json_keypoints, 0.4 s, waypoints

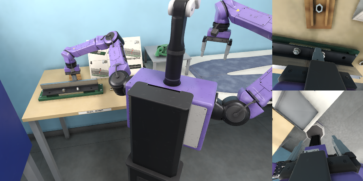R 336 -125 1169, 0 0 -100, 0 -100 0, 94. L 241 715 862, 0 0 -100, 58 -81 0, 0. Base. Camera -576 -134 1527, 75 35 -56, 42 -91 -1
{"right": {"points": [335.7, -125.0, 1288.6, 335.7, -67.9, 1168.6, 335.7, -181.9, 1168.6]}, "left": {"points": [241.0, 715.1, 982.3, 247.0, 706.9, 862.3, 235.4, 723.2, 862.3]}, "base": [0.0, 0.0, 0.000]}

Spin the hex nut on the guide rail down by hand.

{"right": {"points": [335.9, -124.6, 1288.5, 335.9, -67.7, 1168.5, 335.9, -181.7, 1168.5]}, "left": {"points": [252.4, 707.1, 981.0, 258.2, 698.9, 861.0, 246.6, 715.2, 861.0]}}
